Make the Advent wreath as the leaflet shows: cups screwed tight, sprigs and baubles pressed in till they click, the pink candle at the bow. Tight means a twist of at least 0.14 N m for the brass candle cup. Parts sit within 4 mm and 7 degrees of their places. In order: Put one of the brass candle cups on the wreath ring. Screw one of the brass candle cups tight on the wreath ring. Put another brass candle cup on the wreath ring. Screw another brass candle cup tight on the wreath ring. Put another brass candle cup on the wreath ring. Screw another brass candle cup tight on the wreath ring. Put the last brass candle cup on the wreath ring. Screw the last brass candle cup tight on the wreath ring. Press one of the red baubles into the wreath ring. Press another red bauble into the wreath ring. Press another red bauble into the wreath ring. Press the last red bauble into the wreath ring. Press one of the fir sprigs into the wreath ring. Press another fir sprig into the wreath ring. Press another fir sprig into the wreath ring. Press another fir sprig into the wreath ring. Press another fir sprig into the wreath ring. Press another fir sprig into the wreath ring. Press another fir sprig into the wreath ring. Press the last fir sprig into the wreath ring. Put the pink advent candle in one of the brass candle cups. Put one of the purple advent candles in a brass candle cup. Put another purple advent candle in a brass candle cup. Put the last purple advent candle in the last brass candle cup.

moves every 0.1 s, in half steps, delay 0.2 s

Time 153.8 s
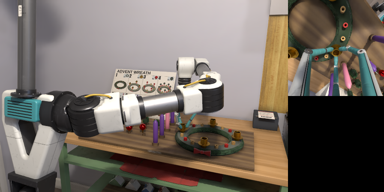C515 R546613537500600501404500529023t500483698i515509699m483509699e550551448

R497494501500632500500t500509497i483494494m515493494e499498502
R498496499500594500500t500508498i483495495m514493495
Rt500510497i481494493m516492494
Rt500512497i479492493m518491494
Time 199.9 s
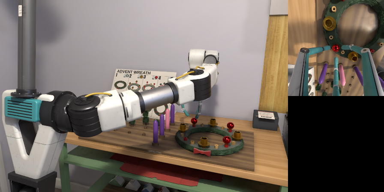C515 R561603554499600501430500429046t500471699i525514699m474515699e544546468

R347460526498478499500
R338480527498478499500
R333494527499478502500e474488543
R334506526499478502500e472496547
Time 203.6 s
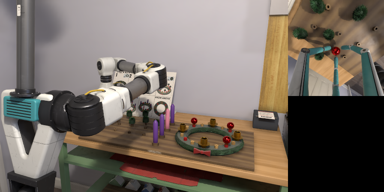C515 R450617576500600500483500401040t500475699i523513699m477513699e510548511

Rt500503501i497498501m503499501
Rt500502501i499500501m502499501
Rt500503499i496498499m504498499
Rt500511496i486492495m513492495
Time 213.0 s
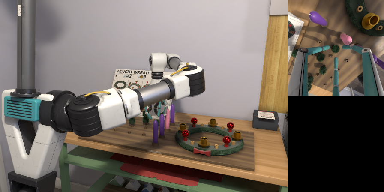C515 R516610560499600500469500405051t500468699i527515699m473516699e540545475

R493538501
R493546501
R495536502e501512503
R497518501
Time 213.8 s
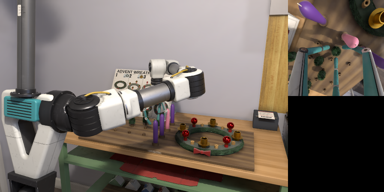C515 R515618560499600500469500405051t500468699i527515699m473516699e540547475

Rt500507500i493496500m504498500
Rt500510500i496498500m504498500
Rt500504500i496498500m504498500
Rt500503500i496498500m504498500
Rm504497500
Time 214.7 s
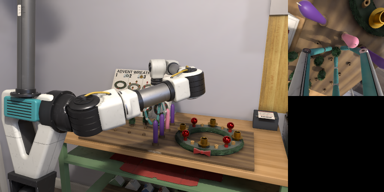C515 R515618560499600500469500405035t500477699i521512699m478512699e541547475

hold
Rm523486492
Rt500516495
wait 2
R496472498499500502500
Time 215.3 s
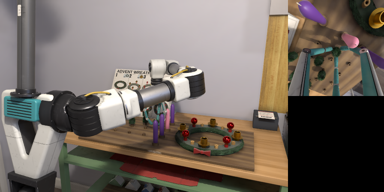C515 R515618560499600500469500405033t500479698i520512698m479513699e541547475

R497442497498500504500
R500402496498500506500
R503376493498500506500
R515358484498498506500
R526354472498498506500
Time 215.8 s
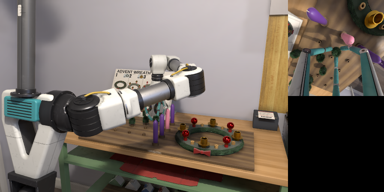C515 R515610560497600500469499405033t500479698i520512698m479513699e540545475

R547362448497494503500
R563380429497492501500e510458448
R582418408498490499500e522466418
R595458394500490500500e533486397
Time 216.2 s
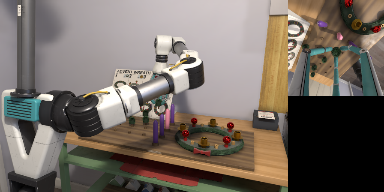C515 R519586556494600499471497404033t500479698i520512698m479513699e539536472

R602500386500490500500e540516391
R604526387500490500500e539534393
R603546391498488499500
R597556393498488499500
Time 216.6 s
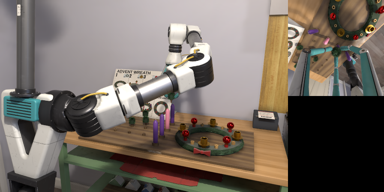C515 R535576539494600498476497403033t500479698i520512698m479513699e544533456

R596564392498488499500
R594570396498488499500
R591570397498488499500
R588568400498488499500
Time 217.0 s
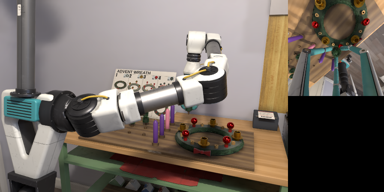C515 R552586520494600498483497402033t500479698i520512698m479513699e549542438

R583564406500490500500
R575556420501490498500
R556550443
R533542466499496497500
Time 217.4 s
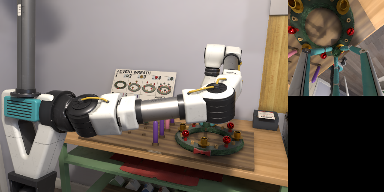C515 R568598502493600497490496401033t500479698i520512698m479513699e550551422

R513526484
R502510494
hold
hold
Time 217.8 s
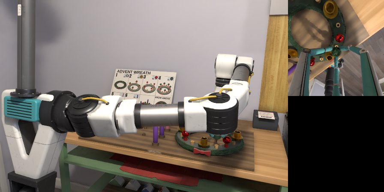C515 R576606494494600497493496400033t500479698i520512698m479513699e550555416

hold
R496500500
R496502500
R496506500
R496508498i476488491
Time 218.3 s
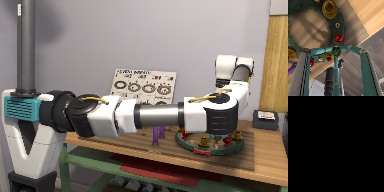C515 R576607494495600496493496400033t500479698i520512698m479513699e550555416

R496510498
R496512498
R496512498
R496512498
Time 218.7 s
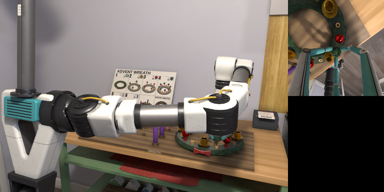C515 R576609494495600496493496400033t500479698i520512698m479512699e550556415

R498510499m524487491
R498510499
R497512501i477487491
R496512500
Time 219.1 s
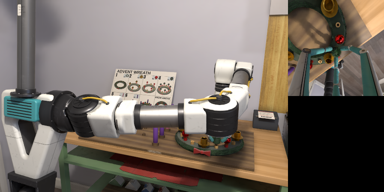C515 R576611494495600496493496400033t500479698i520512698m479513699e550556415

hold
R498496499
hold
hold
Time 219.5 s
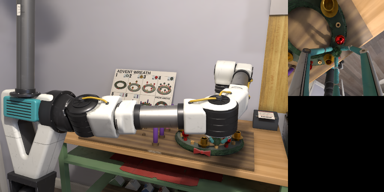C515 R576612495495600497493496400033t500480698i520513698m480513698e550557415

hold
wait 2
R496498498t500507498i488493496m512493496
Rt500499500i500500501m500500501
Ri501500500m499500500
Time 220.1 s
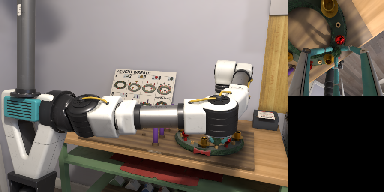C515 R576612495494600496493496400034t500479698i520513699m479513699e550557415

Rt500499500i501501500m499501500
Rt500499500i501501500m499501500
Rt500498500i502501500m498501500
Rt500494501i504502500m496502500
Rt500493501i504502500m496501500
hold
Ri502500500
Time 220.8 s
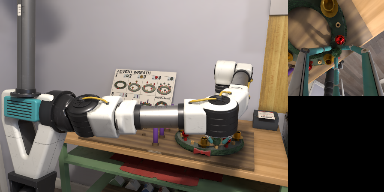C515 R576612495495600496493496400045t500473699i525515699m474516699e550557415

Rt500499500
hold
R496484498
R496464500503500497500t500499501
R491430505504496495500
R485398511504492495500
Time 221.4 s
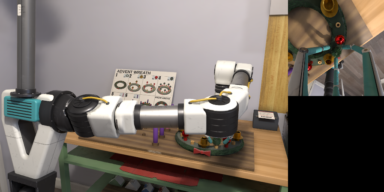C515 R576612494494600496493496400050t500469699i527516699m473516699e550557415

R468378526504486495500
R448380548504480495500
R427400569504476495500
R412428589502474496500e498452575
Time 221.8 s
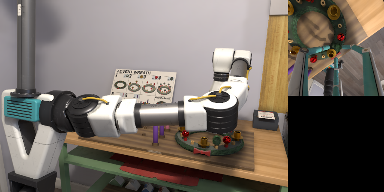C515 R574597497497600499497499400050t500468700i527516699m473516699e550553417

R403454601501472498500
R396474607500470500500
R391490609500470500500
R390500611500470500500
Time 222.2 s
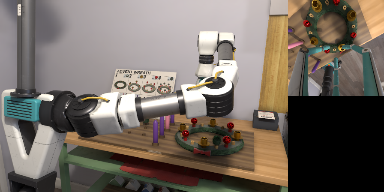C515 R562583511500600500512500401051t500468700i527516699m473516699e550545430

R390510611500468500500
R393518610501468503500e476482602
R394526608501468503500e474488597
R393532605502468501500e468492601
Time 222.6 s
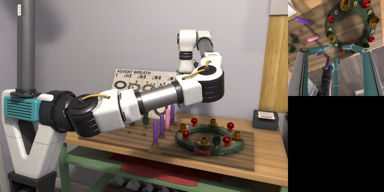C515 R544583531500600499530499405051t500468700i527516699m473516699e548540447

R391536605502468501500e463502602
R393540604502468501500e459506602
R397544601502470501500e454510602
R398552597502472501500e450512596
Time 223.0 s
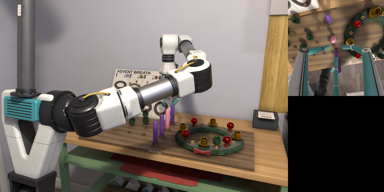C515 R526589550499600499548499412051t500468700i527516699m473516699e542538466

R406562587503472499500e452524591
R422566574503474499500e459530574
R444568553502476501500e472536553
R468560532502480501500e486532529
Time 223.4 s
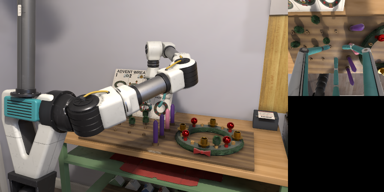C515 R509597568499600499563500422051t500468700i527516699m473516699e534539484

R483542515502484501500e494522515
hold
R496506500
hold
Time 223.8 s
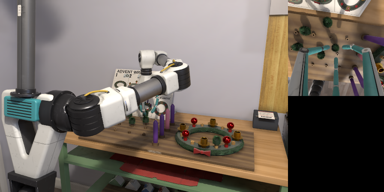C515 R502608575499600499572500431051t500468700i527516699m473516699e530544491

hold
hold
R497520497
R497540497
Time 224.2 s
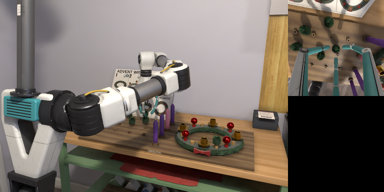C515 R502610576499600500573500432051t500468700i527516699m473516699e530544491

R497548497
R497536497
R494518498
hold
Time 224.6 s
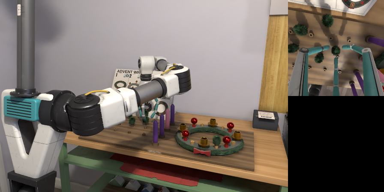C515 R502616575499600500573500432051t500468700i527516699m473516699e531547491

hold
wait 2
Rt500506500i496498501m504498501
Ri491495501m508495501
Rt500506500i496498500m504498500
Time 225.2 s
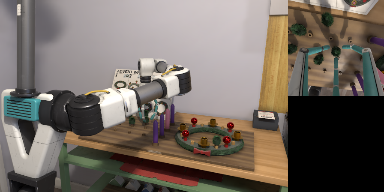C515 R502618575499600500573500432051t500468700i527516699m473516699e531548491

Rt500505500i496498500m504497500
Rt500507498i493496497m508496497
Rt500513496i483490494m517490494
Rt500519493i475485490m525485490
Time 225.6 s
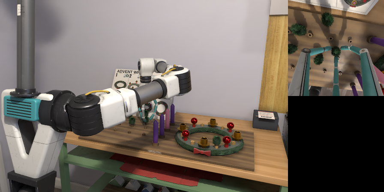C515 R502618575499600500573500432037t500475700i522513700m478513700e531548491

hold
hold
Rt500517495
hold
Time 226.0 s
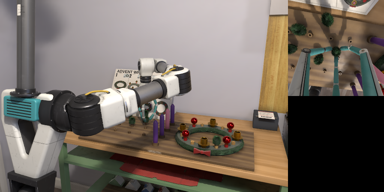C515 R502618575499600500573500432033t500478698i520512699m480512699e531548491

hold
R498474499
R501448498
R505410493
R510386485
R529368471
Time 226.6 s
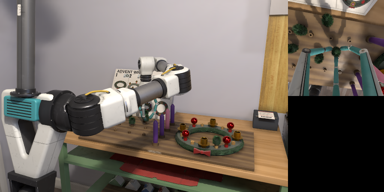C515 R502614575499600500573500432033t500478698i520512699m480512699e531547491

R550368458500498500500
R571384442
R588410432
R604438424e540484423
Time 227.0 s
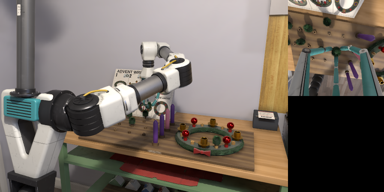C515 R506594571499600500574501432033t500478698i520512699m480512699e532539487

R616460417e543492416
R619480410498498499500
R621498404
R621510404
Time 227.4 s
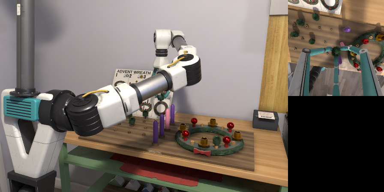C515 R523581559499600500574501433033t500478698i520512699m480512699e538534474

R618518405
R617522407i475486490m525485490
R618526412499498497500
R617530414
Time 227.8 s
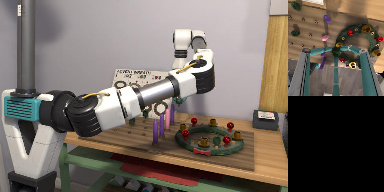C515 R545583542499600500575501433033t500478698i520512699m480512699e545538457

R613534412
R613538414500498500500e511524431
R614542415
R616546415
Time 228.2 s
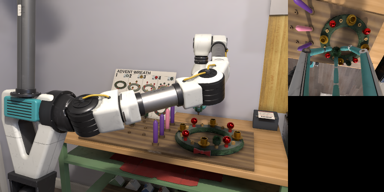C515 R565588527499600500575500434033t500478698i520512699m480512699e549544443

R612550416
R600552424
R580550435
R552548456499498497500
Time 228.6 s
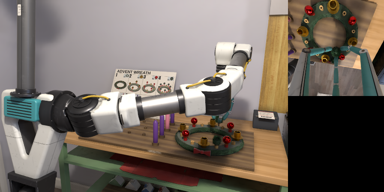C515 R585597512498600500576501435033t500478698i520512699m480512699e550548433

R527544476
R506530490
hold
Rt500516496m526486490
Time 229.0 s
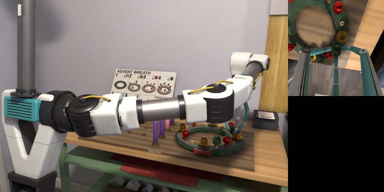C515 R596606503499600500576501435033t500478698i520512699m480512699e551552428

hold
hold
hold
R497498501
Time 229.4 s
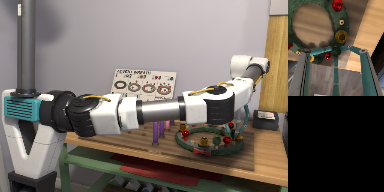C515 R597608503499600499576500435033t500478699i520512699m480512699e551553427

R497502501
R497506501
R498508499
R496508498
R496506498
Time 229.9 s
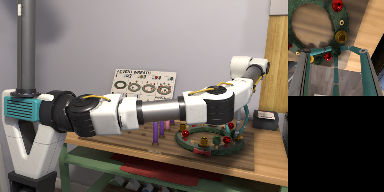C515 R597609503499600499576500435033t500477699i520512699m481512699e551553427

R496506500
R496508500
R498510499
R496510498
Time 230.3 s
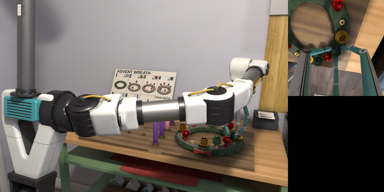C515 R597610503499600499576500435033t500477699i520512699m481512699e551553427

R496508498
R496508498
R496508498
R498498499
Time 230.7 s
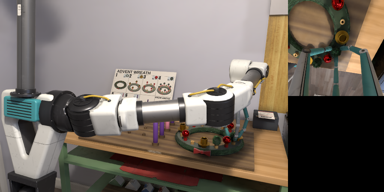C515 R597612503499600500576500435033t500477699i520512699m480512699e551554427

hold
hold
hold
hold
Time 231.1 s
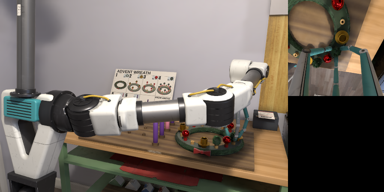C515 R597612503499600500576500435035t500477699i520512699m480512699e551554427

hold
Rt500512496i481489493m519490493
Rt500504499i494496498m507497498
R498496499t500499500i501500500m499500500
Rt500499500i501501500m499501500
Rt500498500i501501500m499501500
Rt500498500i502501500m499501500
Rt500495500i505503500m495503500
Rt500495500m495503500
Ri504502500
hold
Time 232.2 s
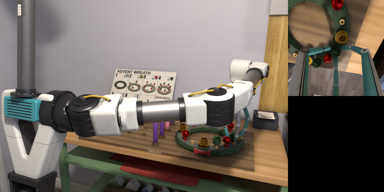C515 R597612503499600499576500435045t500471699i525515699m475515699e551554427

Rt500499500
hold
R496492498
R496472498
R494446500500502500500
R484412513500508500500
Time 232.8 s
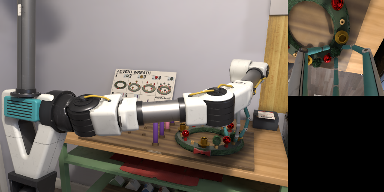C515 R597612503499600499576500435051t500468699i527516699m473516699e551554427

R467392528500518500500
R438394557500526500500
R411412581500532500500
R394438602500536500500
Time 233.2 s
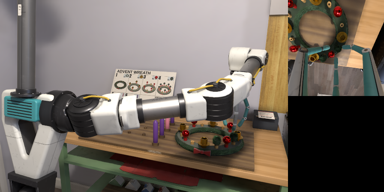C515 R594597506499600500572501431051t500468699i527516699m473516699e551550430

R388462610498540499500e487470581
R390480611498542499500
R389490608500544500500
R388498606502544501500
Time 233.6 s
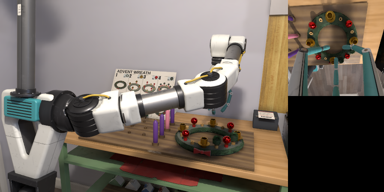C515 R577587523499600500555500417051t500468699i528516699m473516699e549545442

R386504607502546501500
R382508610502546501500
R380512609500548500500e465492598
R380514611500548500500e457490601
